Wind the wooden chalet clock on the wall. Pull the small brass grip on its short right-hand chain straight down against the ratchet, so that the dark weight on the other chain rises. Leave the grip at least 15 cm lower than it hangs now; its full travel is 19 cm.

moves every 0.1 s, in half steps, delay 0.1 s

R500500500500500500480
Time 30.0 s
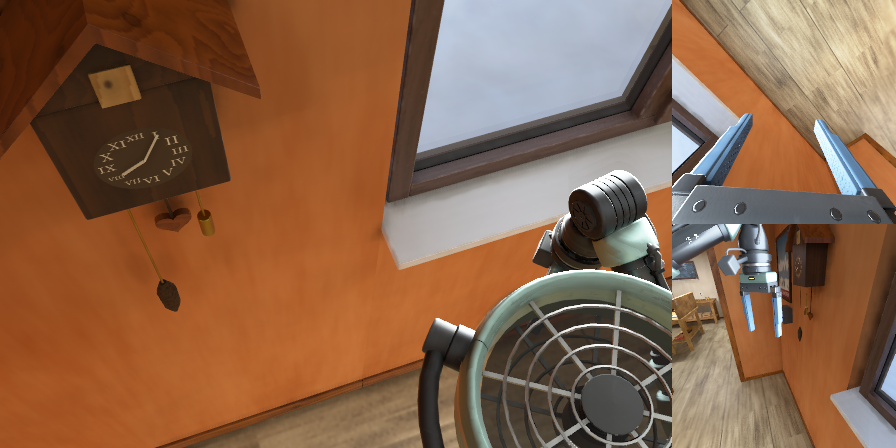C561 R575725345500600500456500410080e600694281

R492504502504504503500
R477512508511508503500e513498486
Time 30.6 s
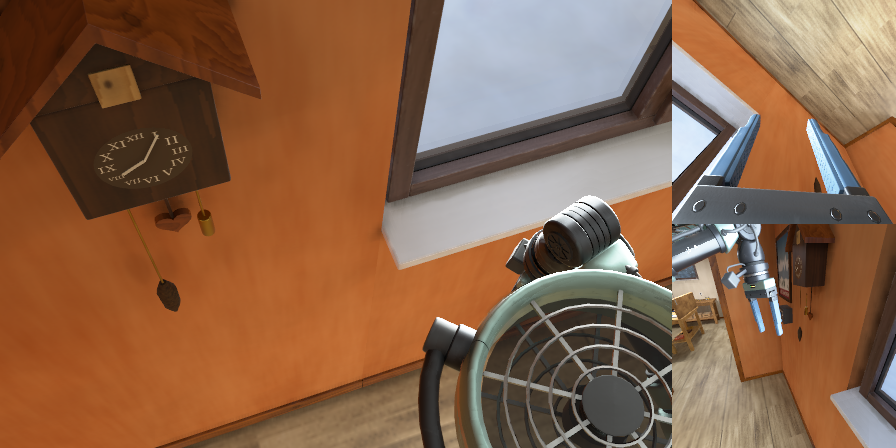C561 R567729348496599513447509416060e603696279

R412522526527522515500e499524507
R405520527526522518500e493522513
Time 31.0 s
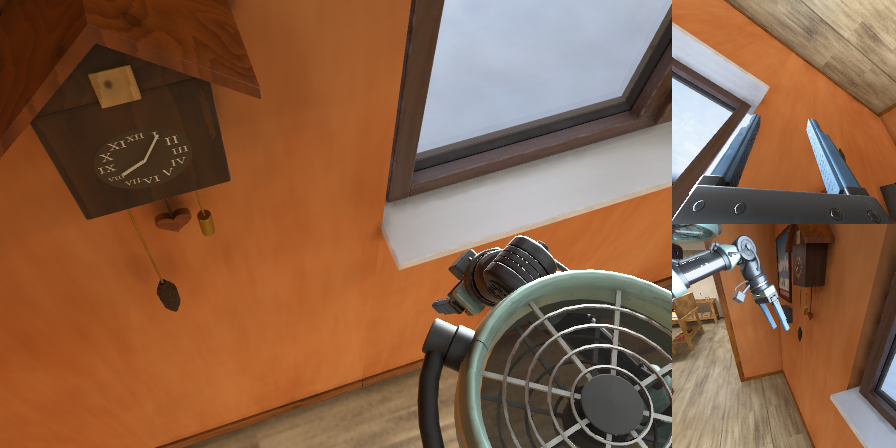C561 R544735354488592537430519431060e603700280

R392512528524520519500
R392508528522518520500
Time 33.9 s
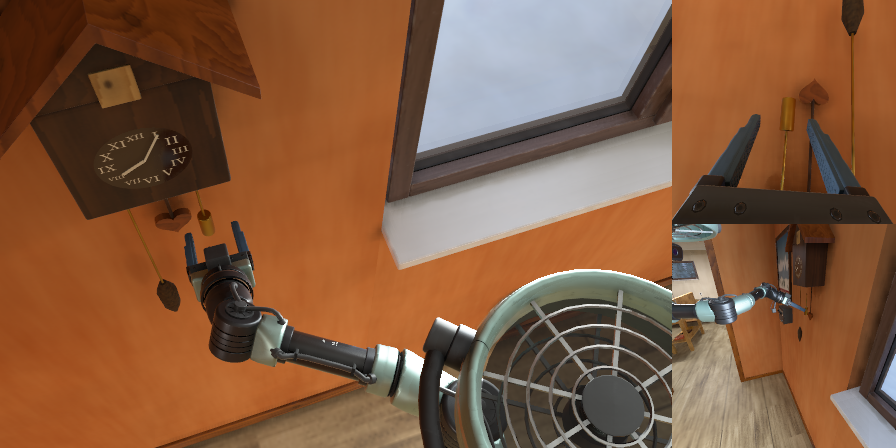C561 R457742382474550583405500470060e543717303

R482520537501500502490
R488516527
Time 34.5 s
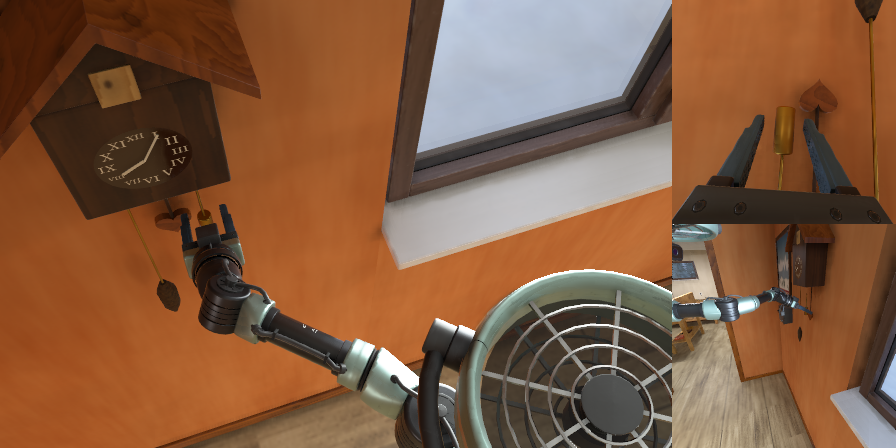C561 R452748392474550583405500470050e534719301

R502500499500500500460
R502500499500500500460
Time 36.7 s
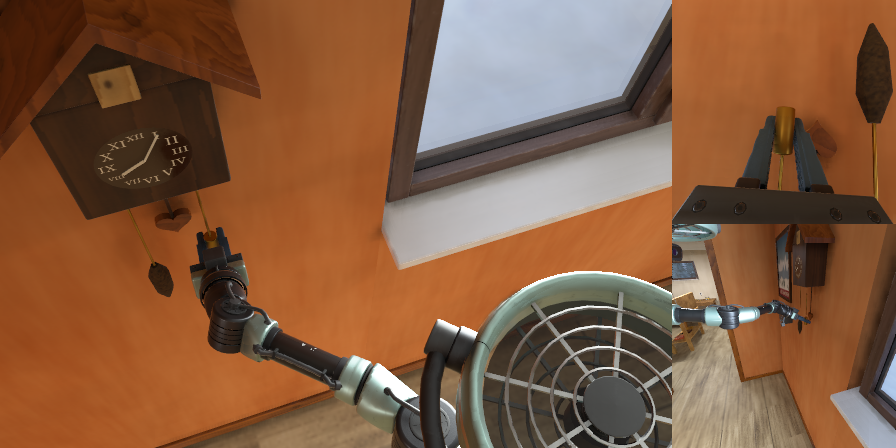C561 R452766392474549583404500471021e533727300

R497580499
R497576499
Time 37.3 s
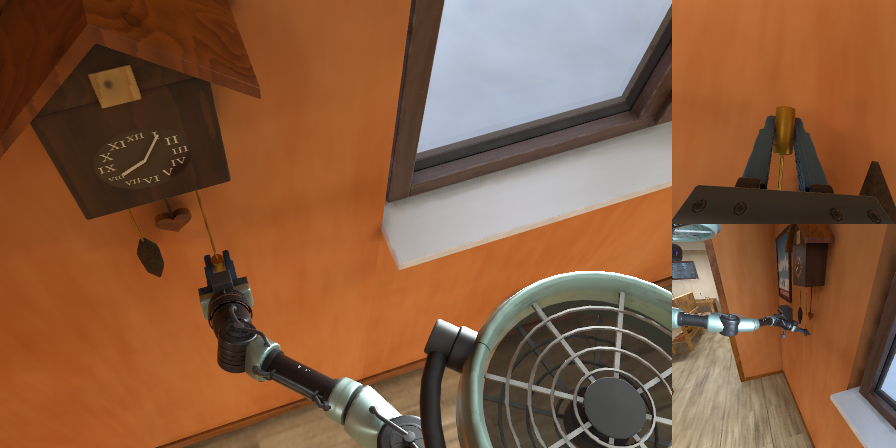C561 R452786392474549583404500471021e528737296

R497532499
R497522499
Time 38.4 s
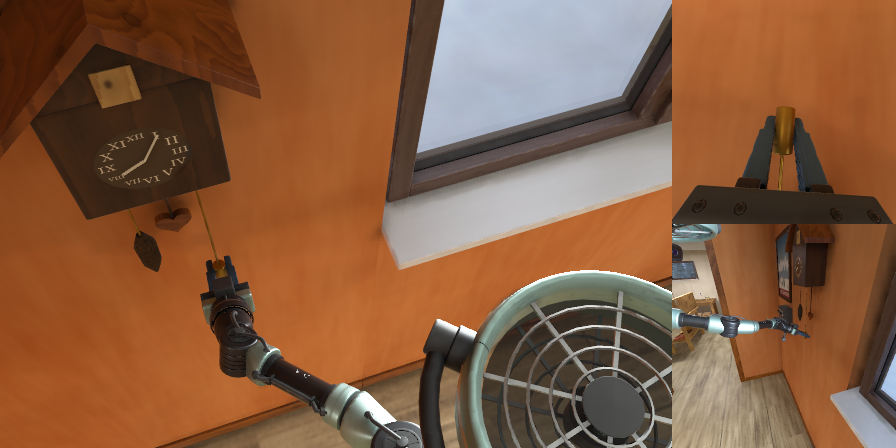C561 R452790392474549583404500471021e526740295

hold
R500500500
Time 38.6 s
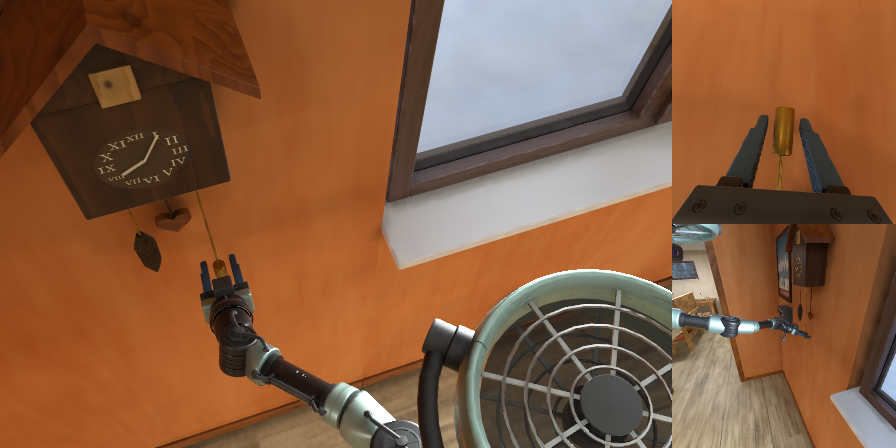C561 R452791392474549583404500471040e526740295

R503498494500500500520
R506494478497500499500
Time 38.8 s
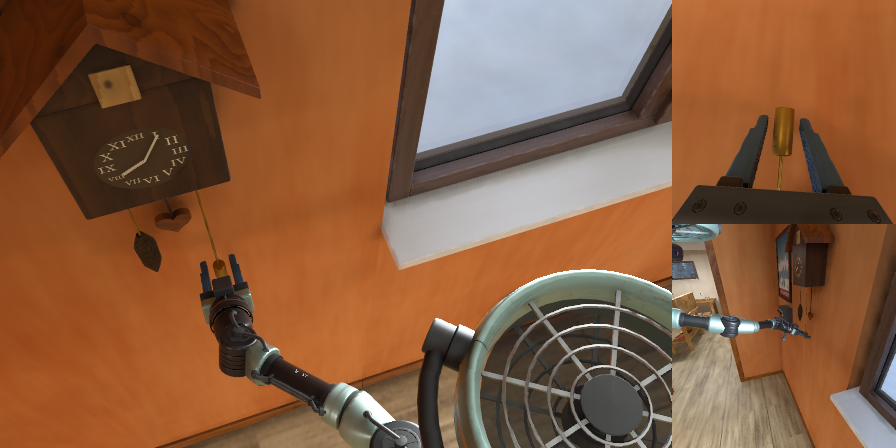C561 R452791392474549583404500471040e526740295

R511486462
R517474447
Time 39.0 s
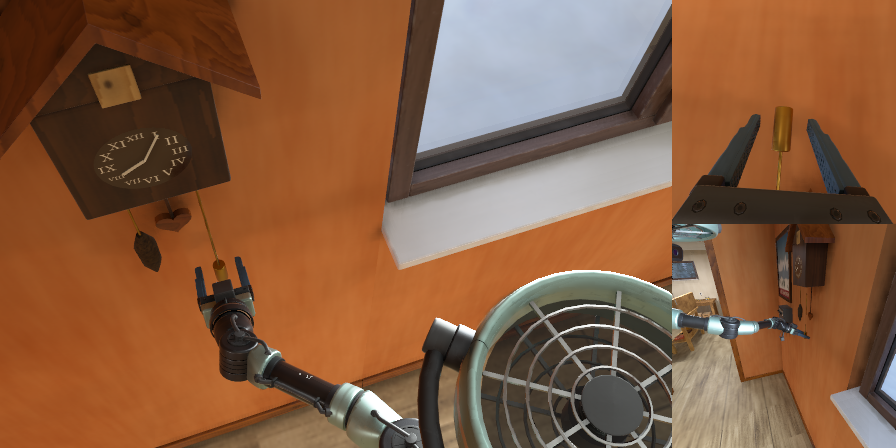C561 R453790389474550583404500471060e529740296

R522464436
R523458430e563496511
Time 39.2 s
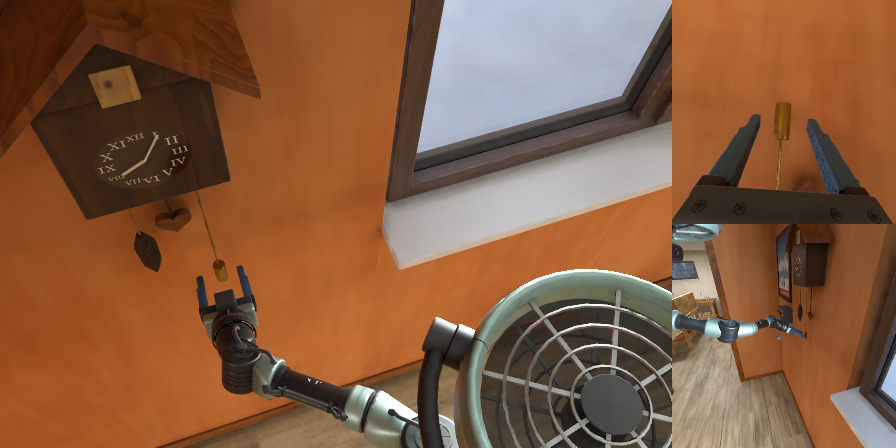C561 R455786382474550583404500470060e536741297

R521462438
R516472455
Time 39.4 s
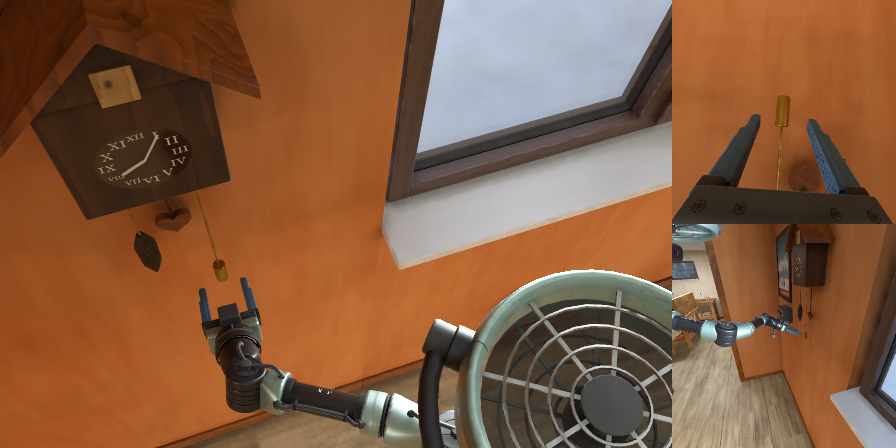C561 R457781374474550583405500470060e543741298

R510484472
R502494487
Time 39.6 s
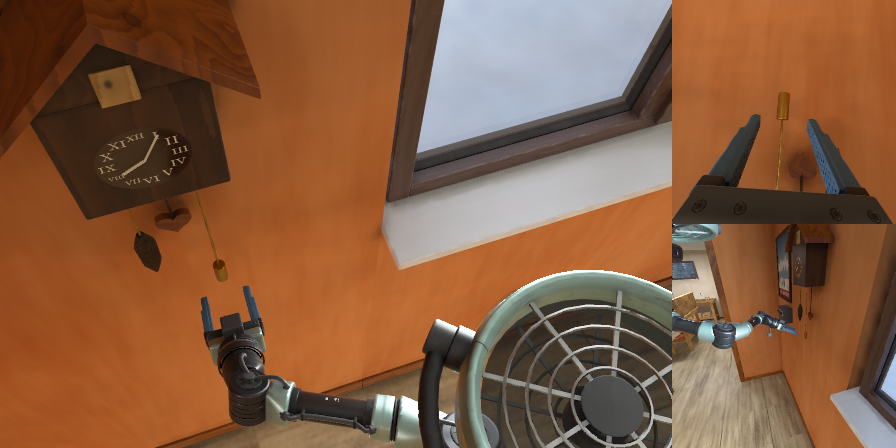C561 R459779370474550583404500470060e547740299

hold
hold
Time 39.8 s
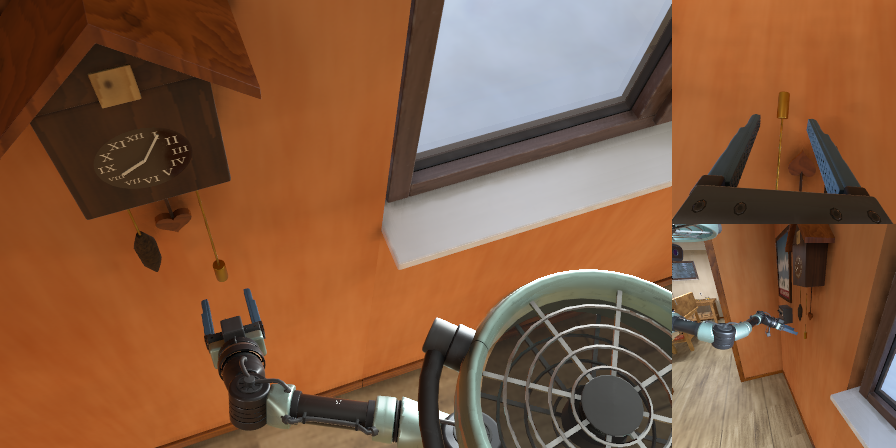C561 R459778369474550583404500471060e548740299

hold
hold
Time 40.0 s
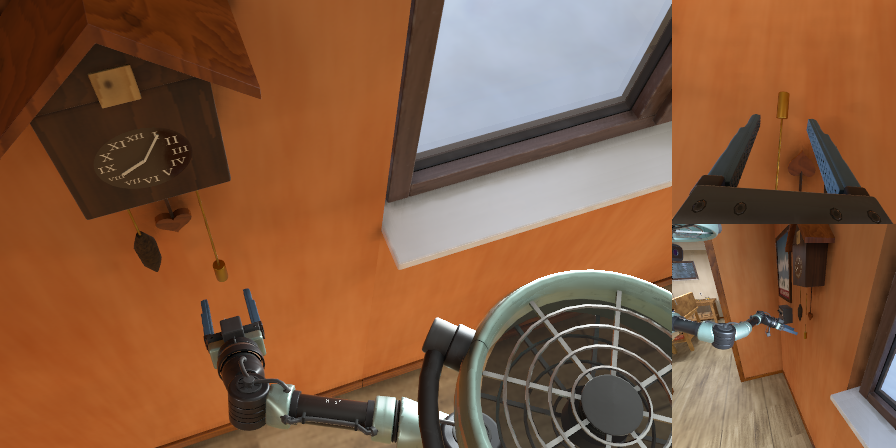C561 R459778369474550583404500471060e548740299

hold
hold
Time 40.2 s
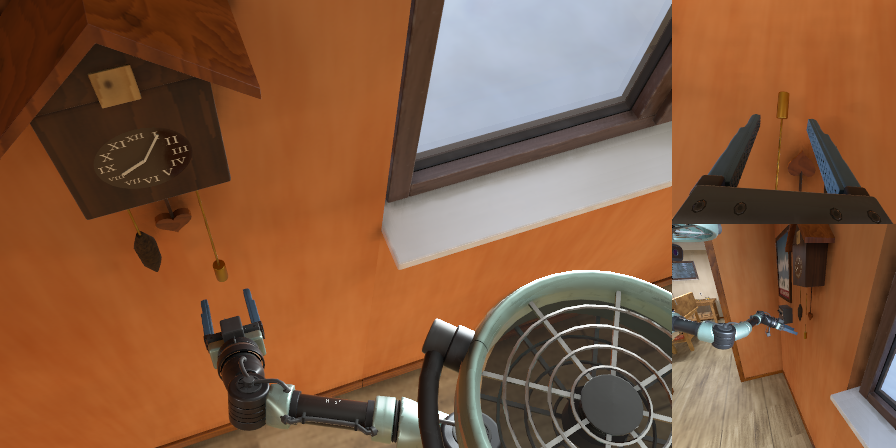C561 R459778369474550583404500471060e548740299

hold
hold
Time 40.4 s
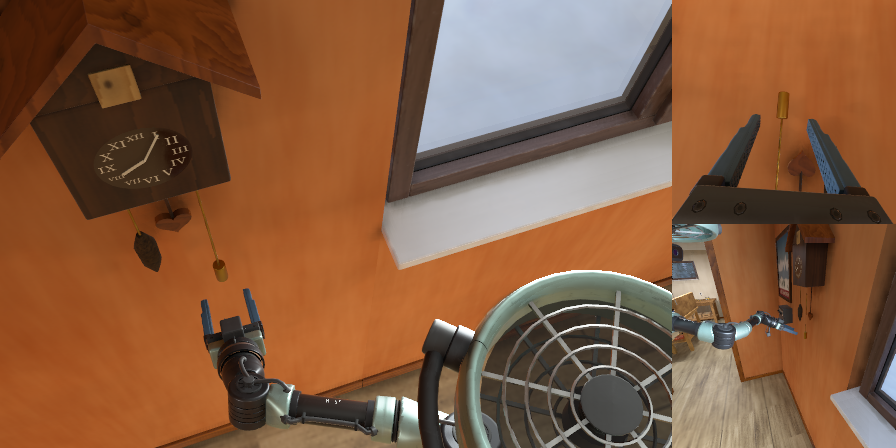C561 R459778369474550583404500471060e548740299

hold
hold
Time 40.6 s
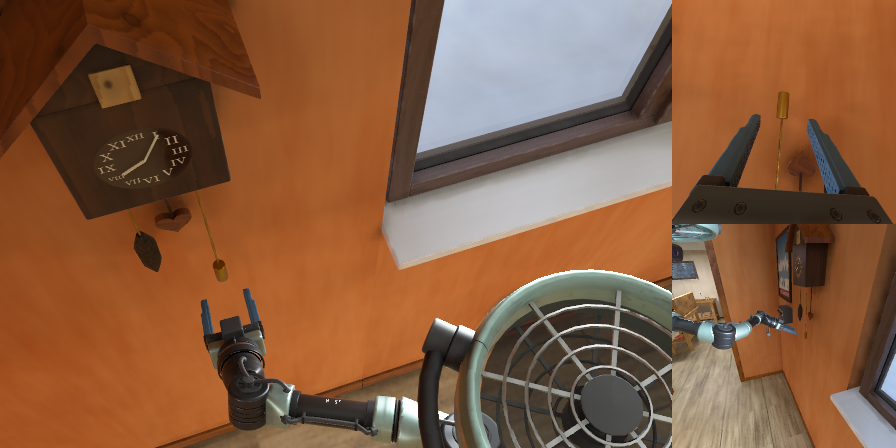C561 R459778369474550583404500471060e548740299

done
